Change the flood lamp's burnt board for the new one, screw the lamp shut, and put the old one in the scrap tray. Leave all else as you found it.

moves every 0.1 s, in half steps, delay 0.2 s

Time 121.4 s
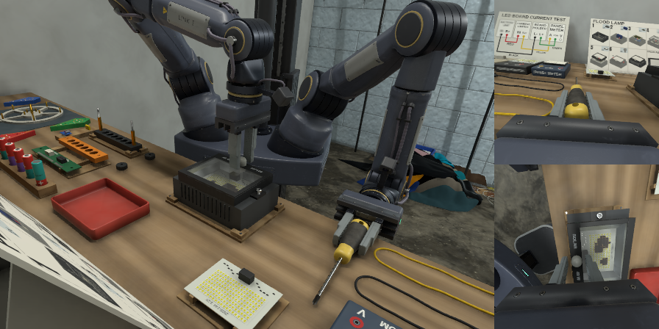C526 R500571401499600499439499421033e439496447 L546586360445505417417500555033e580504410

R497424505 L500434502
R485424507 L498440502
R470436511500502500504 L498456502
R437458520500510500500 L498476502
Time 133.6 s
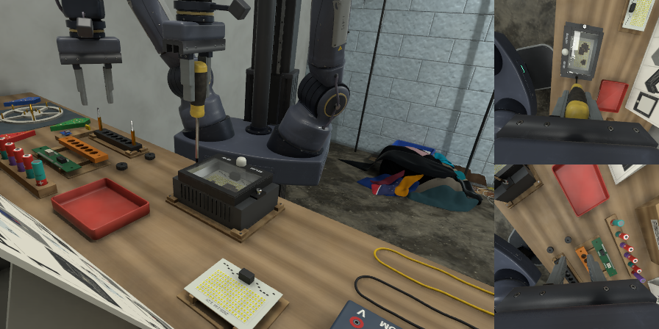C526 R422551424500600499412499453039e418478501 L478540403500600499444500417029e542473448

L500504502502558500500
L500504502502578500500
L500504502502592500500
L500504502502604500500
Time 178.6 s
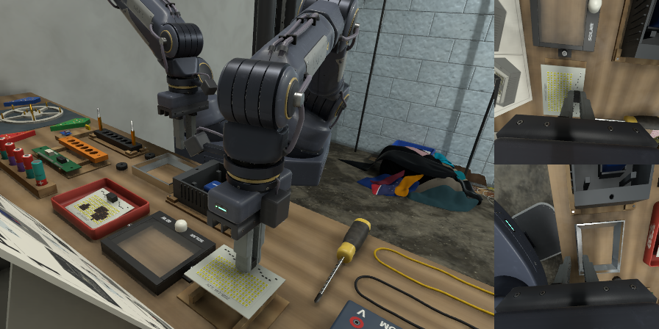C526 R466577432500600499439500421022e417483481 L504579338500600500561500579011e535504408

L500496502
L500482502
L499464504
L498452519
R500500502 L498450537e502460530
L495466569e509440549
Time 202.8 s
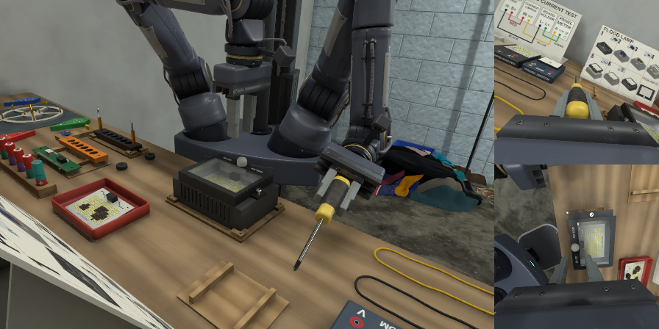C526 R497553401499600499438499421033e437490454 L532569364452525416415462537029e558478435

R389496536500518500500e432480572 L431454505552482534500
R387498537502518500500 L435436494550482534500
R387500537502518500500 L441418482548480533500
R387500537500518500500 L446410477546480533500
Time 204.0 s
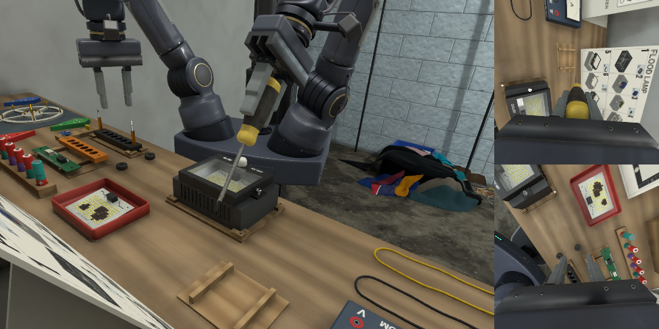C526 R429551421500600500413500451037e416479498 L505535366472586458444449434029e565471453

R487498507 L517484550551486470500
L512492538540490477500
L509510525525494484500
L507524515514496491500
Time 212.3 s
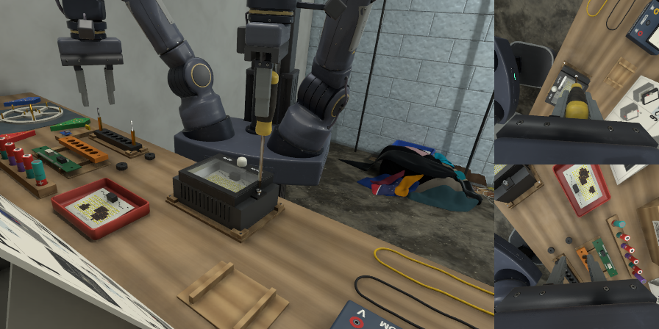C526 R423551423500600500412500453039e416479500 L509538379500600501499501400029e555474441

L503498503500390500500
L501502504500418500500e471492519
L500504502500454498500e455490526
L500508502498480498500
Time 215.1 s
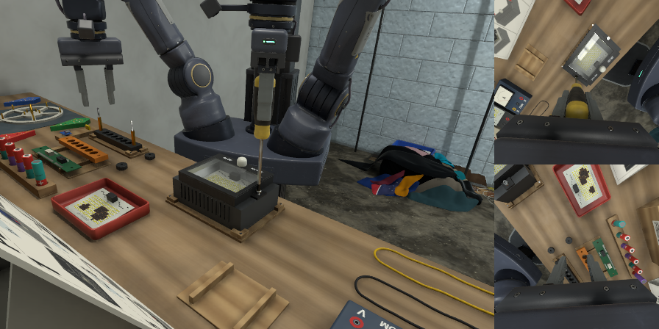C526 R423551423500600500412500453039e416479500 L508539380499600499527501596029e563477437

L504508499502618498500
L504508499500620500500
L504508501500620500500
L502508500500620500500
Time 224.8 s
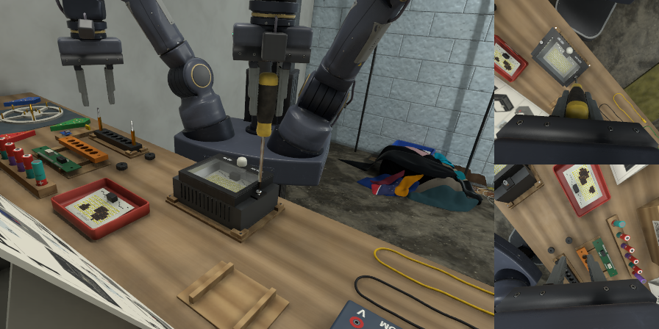C526 R423551423500600500412500453039e416479500 L509538380499600500596501527029e568481432

L500498502500384500500
L500498502500386500500
L500498502500388500500
L498498502500386500500
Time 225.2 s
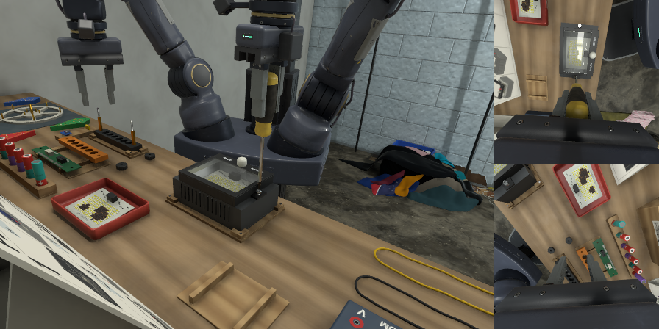C526 R423551423500600500412500453039e416479500 L509538380500600500544500590029e566479434

L498498502500386500500
L498498502500384500500
L500500502500386500500
L500500500500386500500
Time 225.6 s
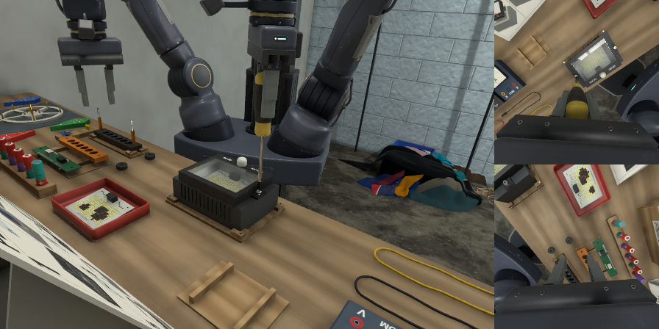C526 R423551423500600500412500453039e416479500 L508538380500600500462500593029e563478436

L500498500500384500500
L500498500500386500500
L500498500500386500500
L500498500500386500500
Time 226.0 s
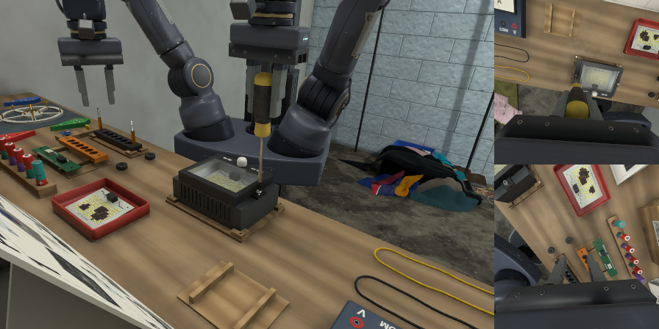C526 R423551423500600500412500453039e416479500 L508538379501600500406501533029e561476438

L500498500500388500500
L502500500500386500500
L502500502498384500500
L502498502498386500500
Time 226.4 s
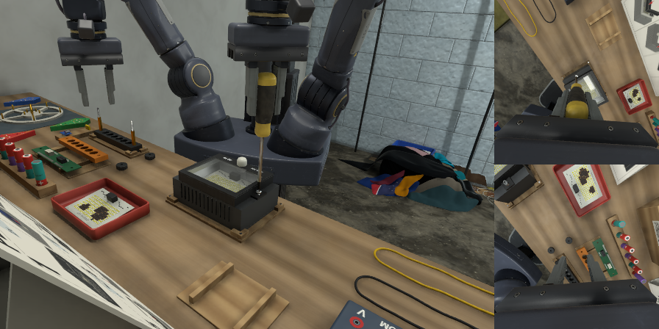C526 R423551423500600500412500453039e416479500 L508538379501600501412501452029e558475439

L504498501500386500500
L504498501500386500500
L502498502500384500500e493498504
L502498502500386500500
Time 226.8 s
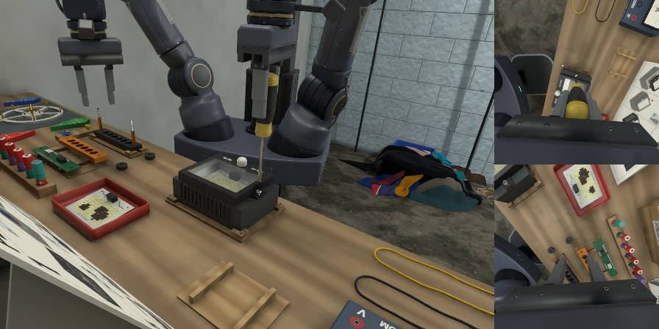C526 R423551423500600500412500453039e416479500 L509538379500600501477501403029e555474441

L504500501500386500500
L503500503500390500500
L503502503500422500500e471492519
L502504502500454500500e455492526
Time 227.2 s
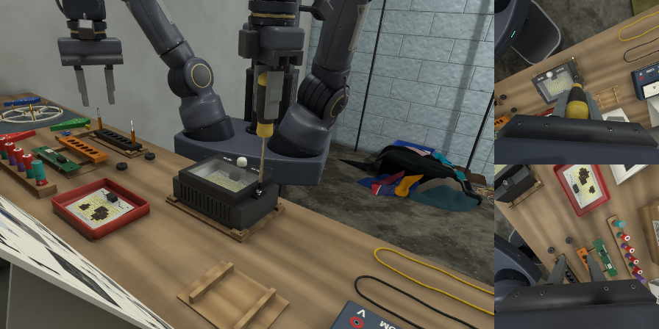C526 R423551423500600500412500453039e416479500 L509539379500600501558501418029e554474443

L500506502498480498500
L500510502498502498500
L502510502500548500500
L502512502502592500500
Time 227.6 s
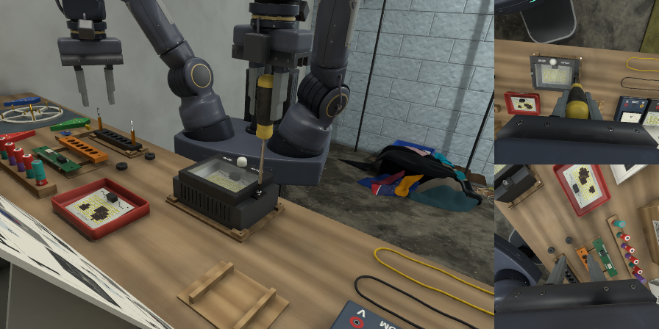C526 R423551423500600500412500453039e416479500 L509539379500600499579500439029e548472447

L500510502502612498500
L500510502502620498500
L502510502502618500500
L502510502502620500500
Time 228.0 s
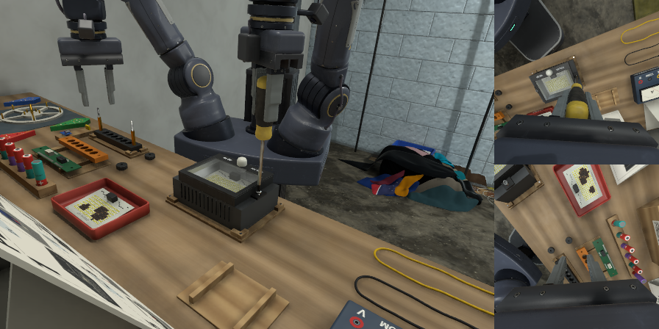C526 R423551423500600500412500453039e416479500 L509540379500600500527499404029e551473445

L500510502502622500500
L500510502502622500500
L501510504502618500500
L501510504500620500500
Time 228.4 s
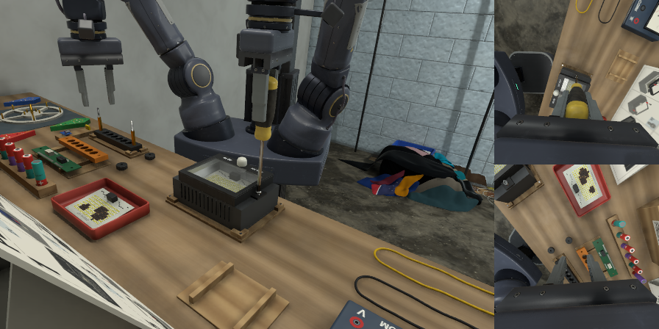C526 R423551423500600500412500453039e416479499 L508540379500600500443500418029e554474442

L503510503502620500500
L503510503502620500500
L503510503502618500500
L503510503502620500500
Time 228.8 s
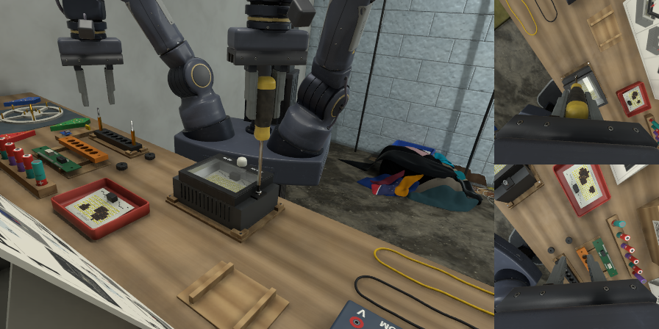C526 R423551423500600500412500453039e416479499 L508540379501600499401501489029e557475441

L503510503502620500500
L505510503502620500500
L505510503502622500500
L505510503502622500500
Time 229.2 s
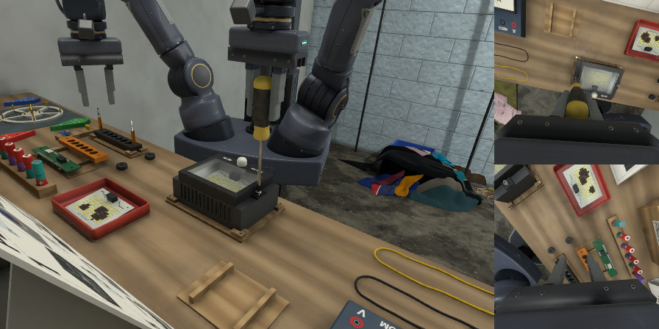C526 R423551423500600500412500453039e416479500 L508540380500600499427501569029e560476439

L505510503502622500500
L505510503502620500500
L505510503502622500500
L505510503502620500500
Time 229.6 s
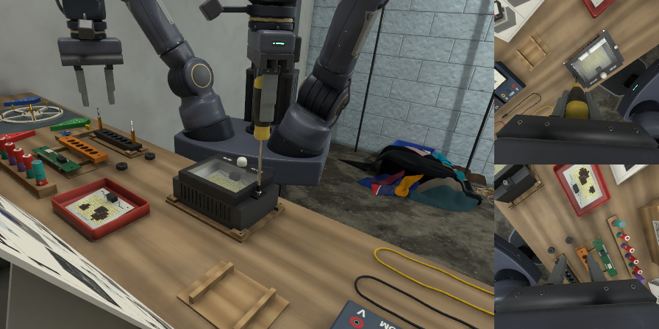C526 R423551423500600500412500453039e416479500 L508540380500600499505501600029e562477437

L504510501502618500500
L504510501502618500500
L504510501502620498500
L504510501502620498500
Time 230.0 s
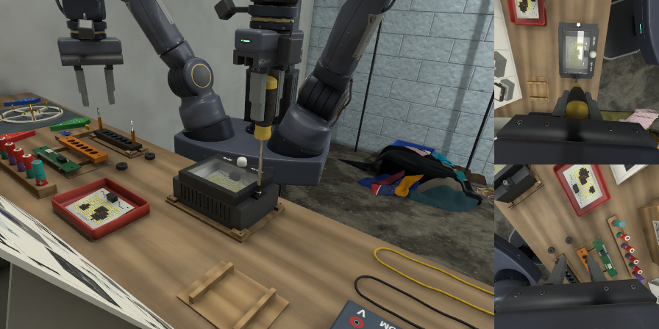C526 R423551423500600500412500453039e416479500 L509540380499600499580501561029e565478435

L504510501502620498500
L504510501502618500500
L504510501502602500500
L502510502502582498500
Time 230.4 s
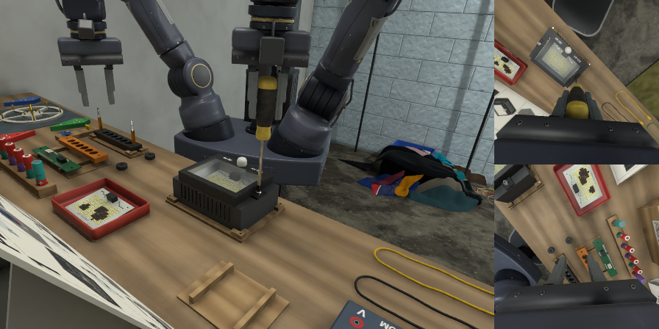C526 R423551423500600500412500453039e416479500 L509540380499600499598500479029e567480432

L502510502502556498500e510516479
L502512502502540498500e522530462
L504510501502522500500e523528466
hold
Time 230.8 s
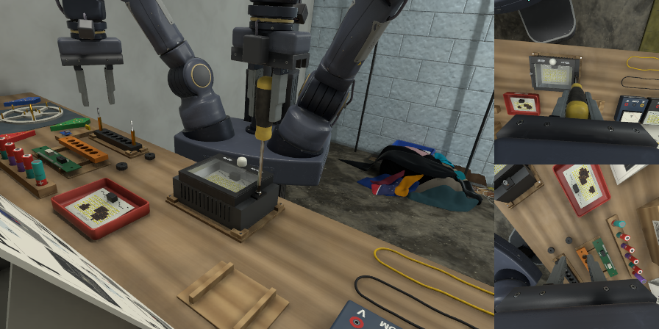C526 R423551423500600500412500453039e416479500 L509540379500600499574500433029e570484428

hold
hold
L504500501
L504492501502492500500
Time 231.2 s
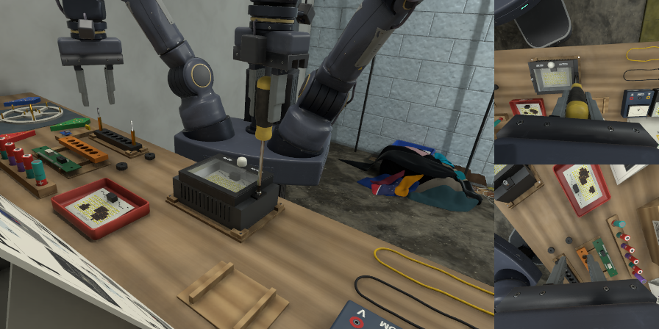C526 R423551423500600500412500453039e416479500 L509540379500600499570500429029e571485427

L504490501502454500500
L503490503500410498500
L501494504500390498500
L501498504500386500500
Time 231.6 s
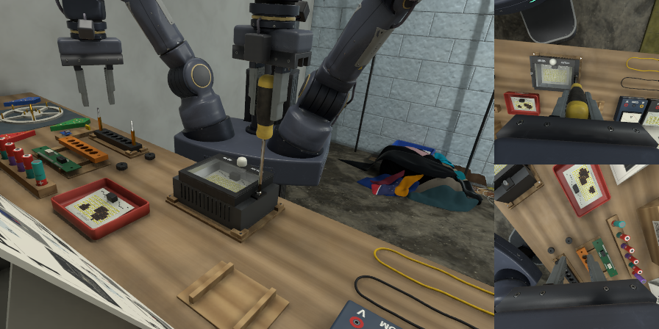C526 R423551423500600500412500453039e416479500 L509539379500600500589500455029e570484428

L501498504500386500500
L501498504498386500500
L501498504498386500500
L501498504500384500500
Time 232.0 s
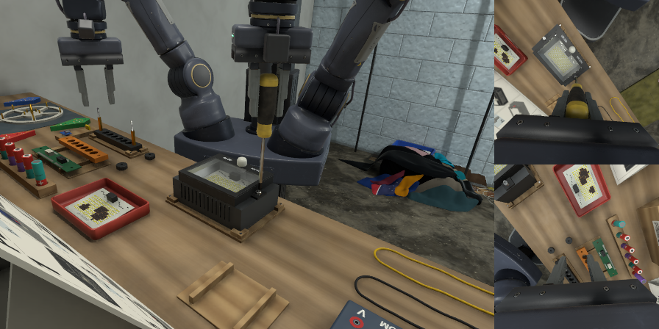C526 R423551423500600500412500453039e416479500 L509539380500600500593500536029e568481431

L499498504500386500500
L498498502500386500500
L498498502500386500500
L500498502500386500500
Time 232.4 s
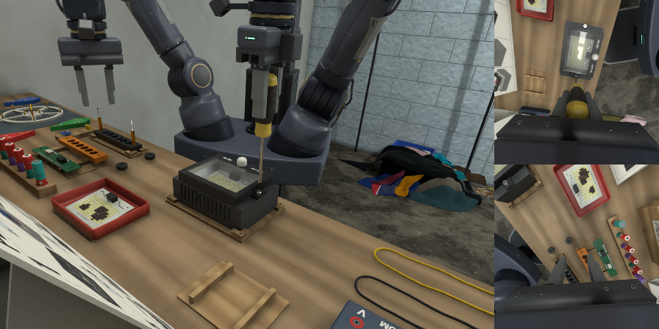C526 R423551423500600500412500453039e416479500 L508539380500600500534500594029e565479434

L500498502500386500500e493496504
L500498502500388500500
L500500500500386500500
L498498500500384500500
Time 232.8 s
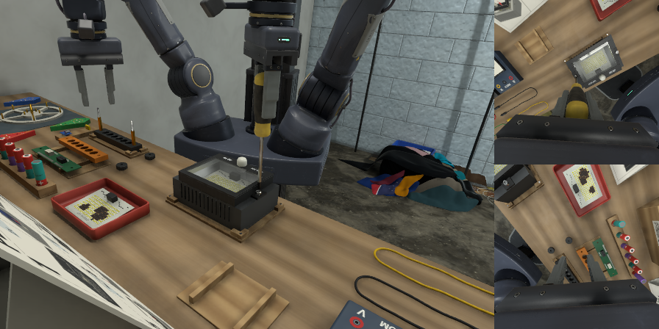C526 R423551423500600500412500453039e416479500 L508539380500600500453500588029e563478436

L498498500500386500500
L500498500500384500500
L500500500500384500500
L500498500498388500500
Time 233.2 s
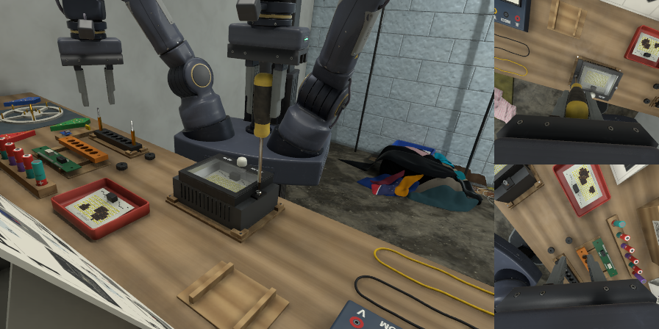C526 R423551423500600500412500453039e416479500 L508539379501600500403500522029e561476437

L502498500498386500500
L502498502500386500500
L502500502500384500500
L502498500500384500500
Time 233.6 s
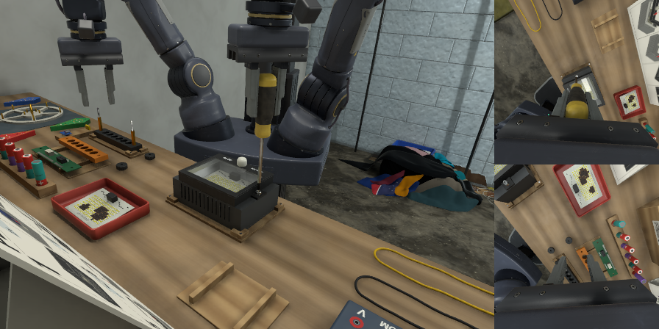C526 R423551423500600500412500453039e416479500 L508539379500600500418500443029e558475439

L504498499500384500500
L504498501500386500500
L502498502500384500500
L502498502498384500500
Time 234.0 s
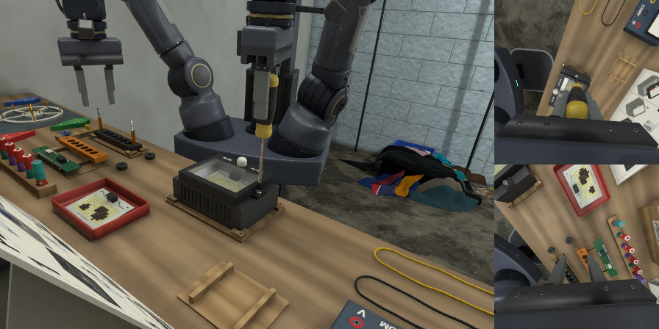C526 R423551423500600500412500453039e416479500 L509539379500600501488501401029e555474441

L502500502498386500500
L503500503500392500500
L503502503500422500500e476496513
L503504503500454500500e460494523
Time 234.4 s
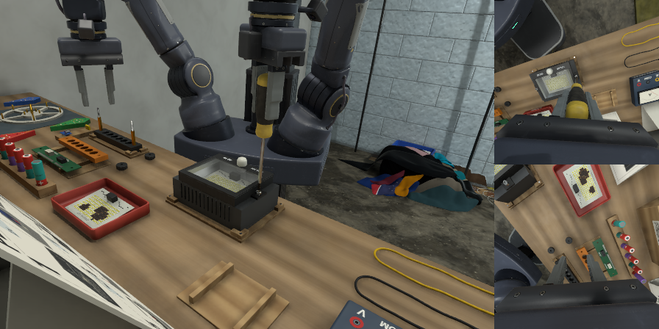C526 R423551423500600500412500453039e416479500 L509539379500600500565501424029e553473444

L501506504500480500500
L500510502500502498500
L502512502502548500500
L502512502502592500500
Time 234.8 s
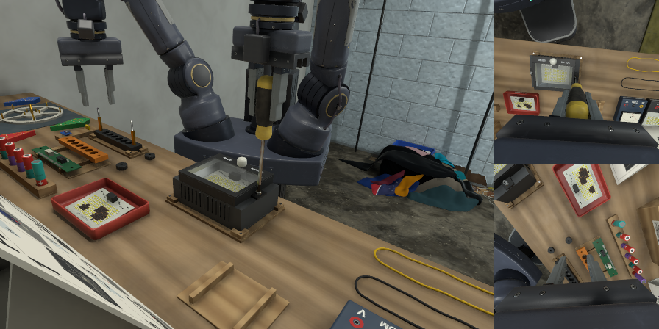C526 R423551423500600500412500453039e416479500 L509540379500600500579500438029e548472447

L502510502502614500500
L500510502502620498500
L500510502502618500500
L500510502502622500500
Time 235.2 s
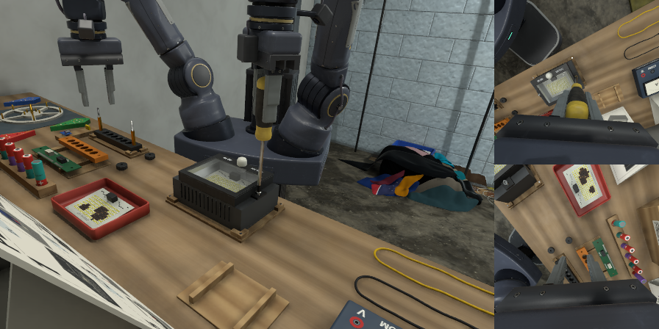C526 R423551423500600500412500453039e416479500 L509540379500600500517500401029e551473445

L500510502502620500500
L501510504500620500500
L503510503500620500500
L503510503502618500500
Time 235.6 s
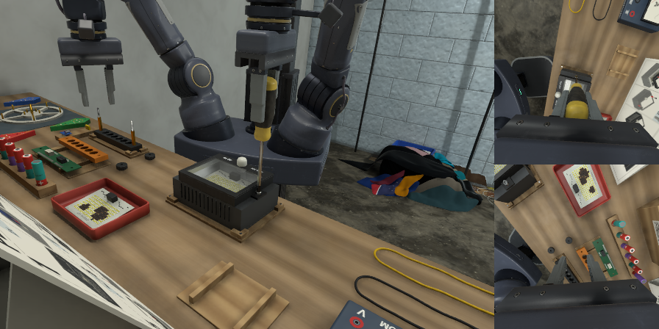C526 R423551423500600500412500453039e416479499 L508540379501600499435500424029e554474443

L503510503502620500500
L503510503502620500500
L503510503502620500500
L503510503502620500500
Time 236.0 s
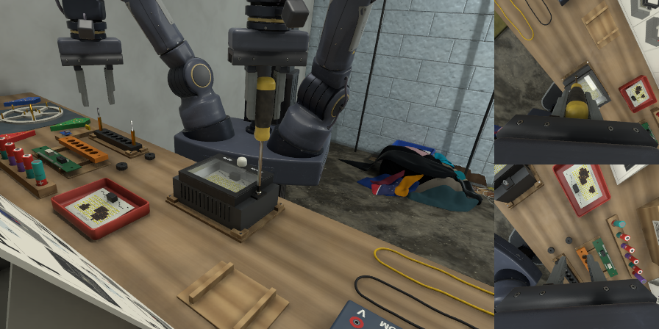C526 R423551423500600500412500453039e416479499 L508540379501600499400501500029e557475441

L503510503502618500500
L503510505502622500500
L503510505502622500500
L505510503502620500500
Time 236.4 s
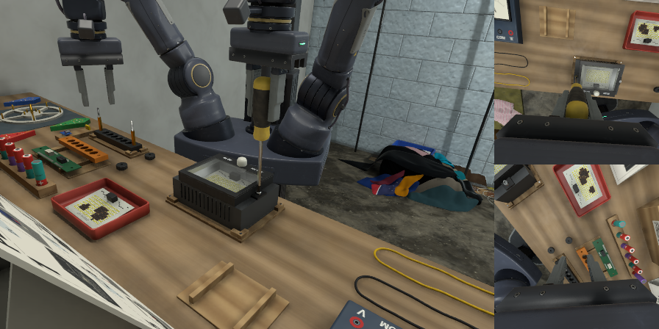C526 R423551423500600500412500453039e416479500 L508540380500600499435501576029e560476439

L505510503502620500500
L505510503502620500500
L505510503502620500500
L504510501502620500500
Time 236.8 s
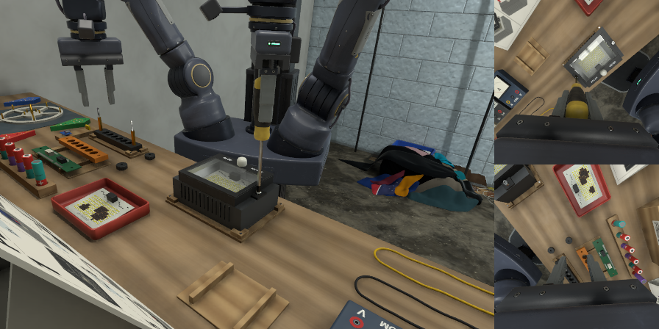C526 R423551423500600500412500453039e416479500 L508540380500600498516502599029e563477437

L504510501502622500500
L504510501502620498500
L502510502502622498500
L504510501502622498500
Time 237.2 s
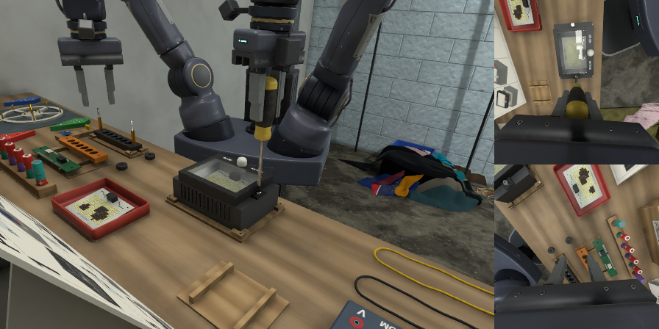C526 R423551423500600500412500453039e416479500 L509540380499600499585501553029e565478435

L504510501502618500500
L504510499502614500500
L502510500502600498500
L502510502502584498500
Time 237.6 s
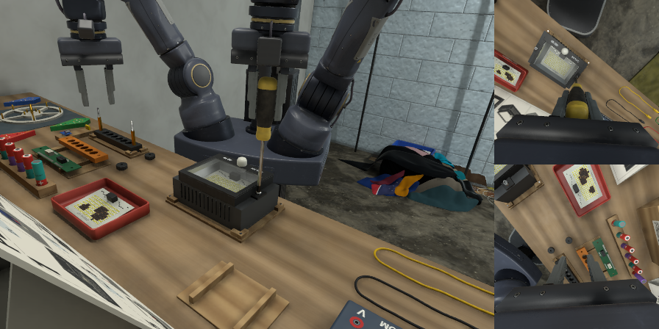C526 R423551423500600500412500453039e416479500 L509540380499600499595501470029e567480433

L502510502502558500500e512514481
L502510502502540500500e523530464
L504510501502520500500e521528467
hold
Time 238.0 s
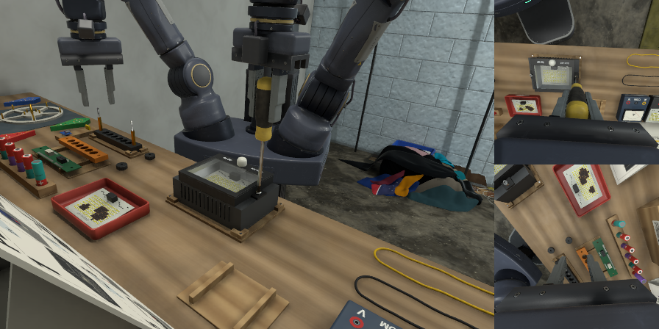C526 R423551423500600500412500453039e416479500 L509540379500600499572500431029e570483429

L504510501502502500500
hold
L503508503
L503500503
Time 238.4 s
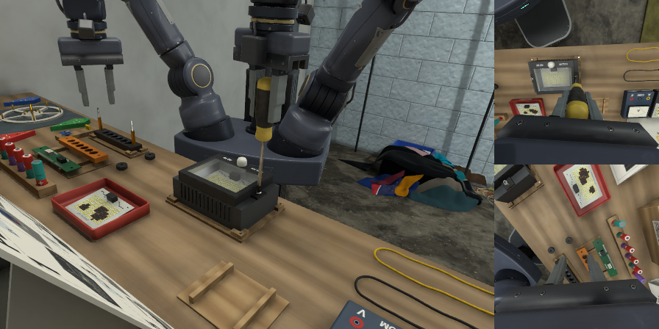C526 R423551423500600500412500453039e416479500 L509540379499600500570500429029e571485427

L503492503502494500500
L503490503502454500500
L503490505500412500500
L503494503500390500500
L503498503500386500500
